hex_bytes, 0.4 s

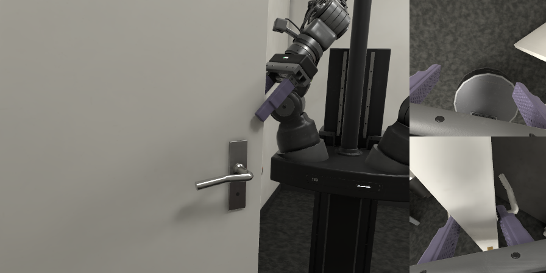R 103 129 786, -64 71 -29, -41 0 91, 56. L 450 194 653, 0 100 0, -91 0 41, 110. Camera 1264, 0 23 97, 100 0 0

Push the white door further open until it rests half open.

7F46337FB78980686D7D5800801800800800800000
